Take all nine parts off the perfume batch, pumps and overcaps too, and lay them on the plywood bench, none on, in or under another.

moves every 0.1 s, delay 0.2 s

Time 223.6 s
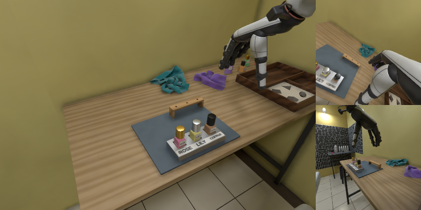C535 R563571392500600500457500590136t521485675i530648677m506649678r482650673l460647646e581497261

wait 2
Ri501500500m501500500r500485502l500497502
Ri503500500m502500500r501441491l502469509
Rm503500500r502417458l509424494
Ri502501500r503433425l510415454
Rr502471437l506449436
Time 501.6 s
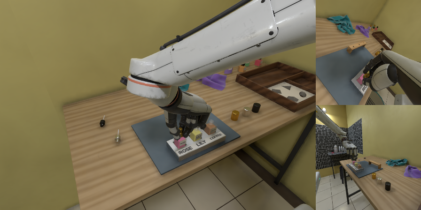C535 R513609363500600501570499572009t523552677i536588680m509575677r485561579l469559572e570497285

R501499499500493500500
R501499499500493501500
R501499500500493501500
R500499500500493500500
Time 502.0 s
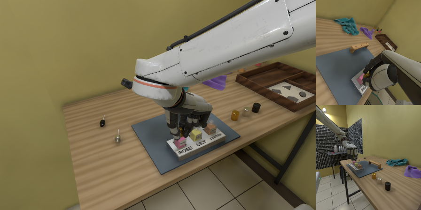C535 R513609362500600500563500578009t525551677i535589681m509574676r485561579l469559572e572496283

R500499500500493500500
R500499500500493500500
R501499500500493500500
R501499500500493500500
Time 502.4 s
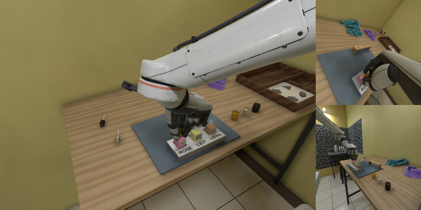C535 R513608362500600500556500583009t527551677i535589681m509573675r485561579l469559572e575496282

R501499500500493500500
R501499500500493500500
R501499500500493500500
R501499500500493500500
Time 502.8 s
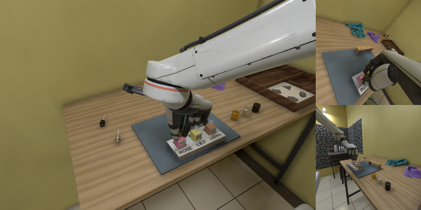C535 R513608362500600501548500587008t529550677i536590681m508571674r485561579l469559572e577496280

R502499500499493500500
R503499500499494500500
R502499500500493500500
R502499500500489499500
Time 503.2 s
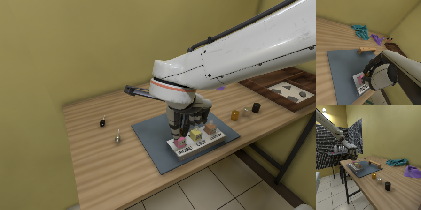C535 R512608362499600500540501592003t530553677i536587680m508568673r485561579l469559572e580495278

R502499500500484499500
R502499500501482500500
R502499500501483500500
R502499500500487500500
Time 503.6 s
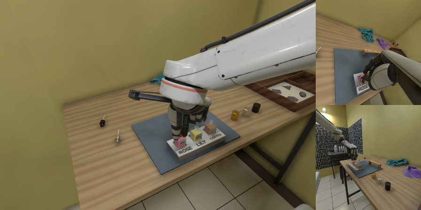C535 R512608362500600499523501597002t533553677i536587680m508567672r485561579l469559572e583495276

R502499501500491500500
R502499500501493500500
R502499500501493499500
R502499500500493499500
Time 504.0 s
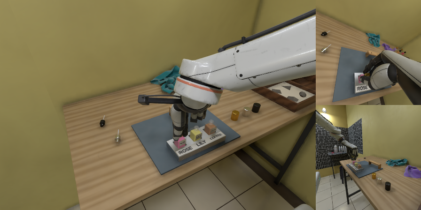C535 R513608362499600499506501600001t536554676i535586680m508566672r485561579l469559572e588496272

R502499501500493500500
R502499501501494500500t488525491i496481494m500501502
R502499501501494499500
R501499501500493499500
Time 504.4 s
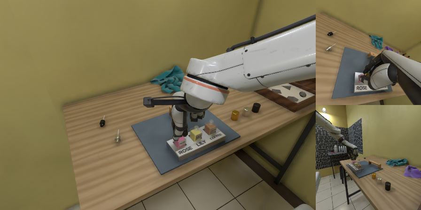C535 R513608362499600500497500600000t538554676i535585680m508565671r485561579l469559572e590496270

R502499501500493499500i495481494m501501501
R501499500500494500500
R501500499500493500500t489517493m501502501
R500500500500489500500t489518493i496479493
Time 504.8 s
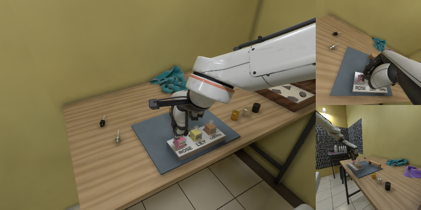C535 R513608362500600500487500599000t536559675i535585680m508564671r485561579l469559572e591496269

R500500500500485501500t489520492i496479492
R501500500500483501500m500502502
R501500500500483501500
R501499500499483501500
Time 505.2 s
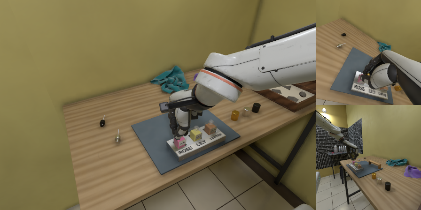C535 R513608362500600500469500595000t536559675i536584680m508564671r485561579l469559572e592497267

R501499500499484500500
R501500500500485500500
R501500499500485501500
R501500499499485501500
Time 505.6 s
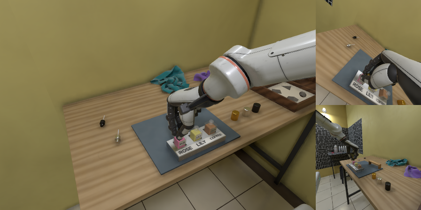C535 R513608363501600500446501584000t536559675i536584680m508564671r485561579l469559572e592497264

R500500500499485500500
R500500499499485500500
R500500499499484501500
R500500499499483501500
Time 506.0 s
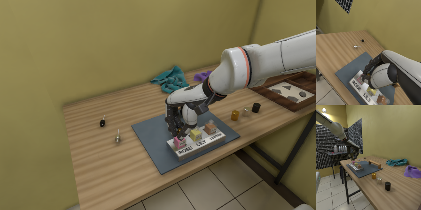C535 R513608363501600500429501570000t536559675i536584680m508564671r485561579l469559572e590497264

R501500500499482500500
R501500500499482500500t491520492
R500500499499482501500
R500499499499483501500
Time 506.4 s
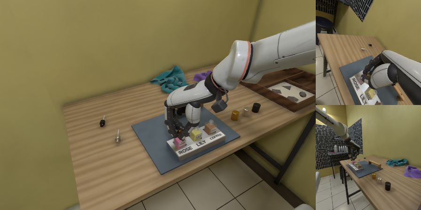C535 R513608362501600500413501549000t536559675i536584680m507563671r485561579l469559572e586496268

R501499500499483500500
R501500499499482500500
R501500499499483500500
R500500500499483500500
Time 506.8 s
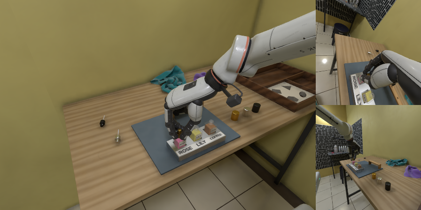C535 R513608362500600501403500524000t536559675i536584680m507563671r485561579l469559572e583495274

R501500499499482500500
R501500499498483500500
R501500499498483500500
R501501500499483500500
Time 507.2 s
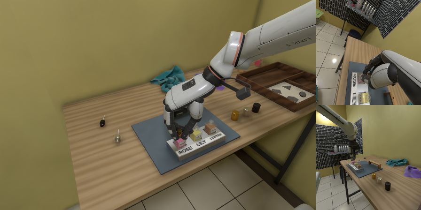C535 R513608362500600501400500498000t536559675i536584680m507563671r485561579l469559572e580495281

R501501499499483499500
R501500499498482499500t492520492i494480492m501504503
R500501499498482499500
R500501499499483500500
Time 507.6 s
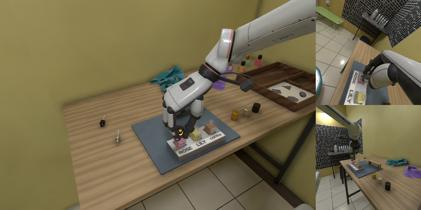C535 R513608363500600501404500472000t536559675i536583679m507562670r485561579l469559572e577496289

R501500499499483500500m501507504
R501500500499483499500
R500500500499483499500
R500500500499483499500
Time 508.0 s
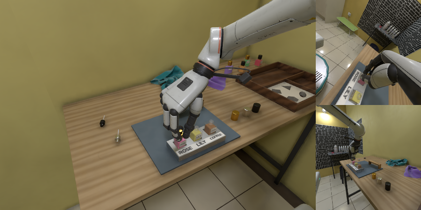C535 R513608362500600500417500444000t537560675i534584679m508561669r485561579l469559572e573498299

R501500500500482499500
R501500499500482499500
R500500499499483499500t490518493i496478492m501508506
R500500500499484499500
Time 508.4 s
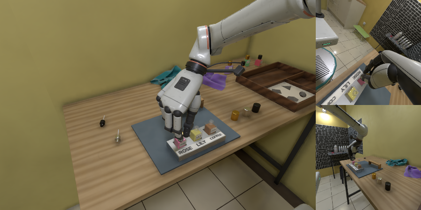C535 R513608363500600501432500426000t537560675i534584679m508561669r485561579l469559572e570500303

R501500500500487499500
R501500500500491499500t488517493i496482494m501506504
hold
R501500499499499500500
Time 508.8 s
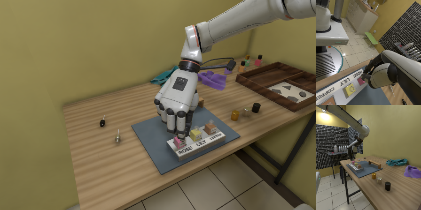C535 R513608363500600500450500413000t537563674i535583679m507560669r485561579l469559572e567502308

hold
R501501499
hold
hold
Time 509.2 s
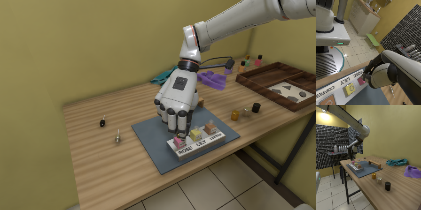C535 R513608363500600500452500412000t535563674i534581679m507558667r485561579l469559572e566503309

hold
hold
hold
hold
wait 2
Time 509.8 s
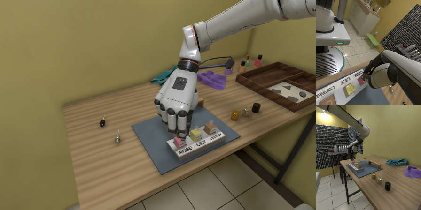C535 R513608363500600500452500412000t535563674i534580679m507558667r485561579l469559572e566503309

hold
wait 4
R501499499500500500500
hold
hold
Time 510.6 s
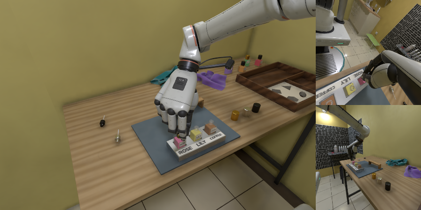C535 R513608363501600500452500412000t535563674i534580679m507558668r485561579l469559572e566503309

hold
hold
R501499499500500500500
hold
hold
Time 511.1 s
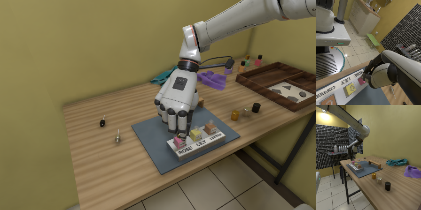C535 R514608363501600500452500412000t535564674i534580679m507559668r485561579l469559572e566503309

hold
Rt493514494i497485495r501500500l499500500
R500500500t492506497i498490496m501512507r501499502l500499502
R499501500t489494501i499497498m501518509r501498506l501497507
Rt488488502i499502499m502522510r500497512l501498507
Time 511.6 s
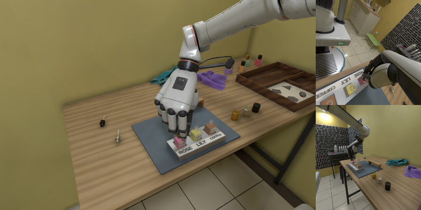C535 R514608363501600500452500412000t535564674i534580679m507559668r486561579l468559572e566503309

Rt487488502m502524511r500498510l500499505
Rt490492502i498497499m502526512l500500502
Rt497495501i498498498m502532513r500500503l501500502
R500501497i498497498m502536514l501500502
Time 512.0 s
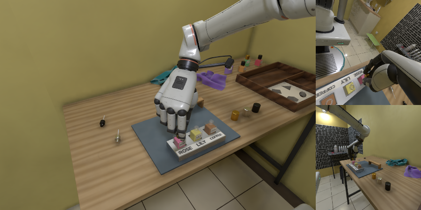C535 R513608363501600500452501412002t523551676i535586679m508564669r486557591l469557580e566503309

R500501496t502500500i498495497m502539514l501500502
Ri497492497m503541514l500500502
R499503494499500500500t501498500i497492497m503546514
R499503494t500496500m503550514l500499502
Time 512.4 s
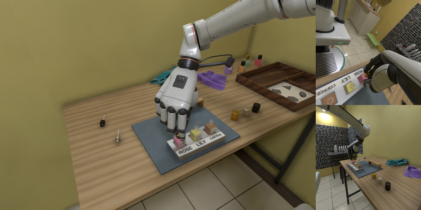C535 R514607364501600501452501412011t521548677i535591679m508569670r486557594l470557582e566503309

Ri496490496m503552514
R499503493i496488496m503552514l501499501
Ri496486495m503552514
Ri496484495m504552514
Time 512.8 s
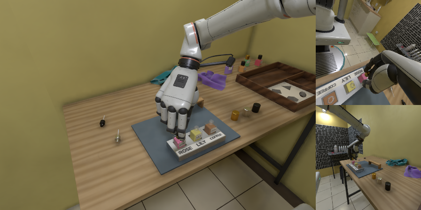C535 R514607365500600501452501412018t521545677i535595679m508573671r486557594l469556584e566503309

Rt500497500i495486495m504556514
R498503492i495485495m504556513
Rt500497500i495485494
Ri495483494
